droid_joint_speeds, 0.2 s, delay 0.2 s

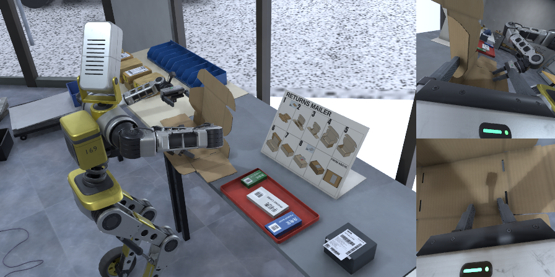R joints 81 20 -113 133 -150 98 -60, 353 -50 818, 66 0 -76, 0 -100 0, 50. L joints 29 43 -22 92 131 -72 -65, 454 140 964, 3 -100 -6, -99 -4 14, 110. Torso joints 346. Base. Camera -350 -1436 1948, 42 71 -57, 83 -55 -7

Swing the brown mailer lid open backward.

[0.00, 0.00, 0.00, 0.00, 0.00, 0.00, 0.00, 0.55, 0.21, -0.14, -0.09, -0.32, 0.03, -0.04, 0.30, 0.00, 0.000, 0.000, 0.000, 0.00]
